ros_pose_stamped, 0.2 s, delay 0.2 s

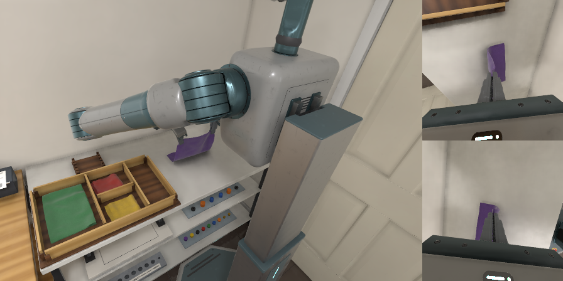R 514 -198 167, 26 -15 -95, -96 0 -26, 3. L 518 6 158, 24 -38 -89, 96 -1 26, 3. Base. Camera -319 550 855, 62 -56 -56, -60 -79 12
right_pose: {position: {x: 0.5138, y: -0.1985, z: 0.1672}, orientation: {x: -0.691, y: 0.707, z: -0.146, w: 0.043}}
right_gripper: {position: 0.0030}
left_pose: {position: {x: 0.5181, y: 0.0056, z: 0.1583}, orientation: {x: 0.709, y: 0.667, z: -0.042, w: 0.226}}
left_gripper: {position: 0.0030}
base: {forward: 0.0000, left: 0.0000, turn_left: 0.000}

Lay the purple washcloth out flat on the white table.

right_pose: {position: {x: 0.4754, y: -0.1972, z: 0.1345}, orientation: {x: -0.682, y: 0.704, z: -0.180, w: 0.078}}
right_gripper: {position: 0.0004}
left_pose: {position: {x: 0.4816, y: 0.0058, z: 0.1266}, orientation: {x: 0.710, y: 0.655, z: -0.009, w: 0.260}}
left_gripper: {position: 0.0000}
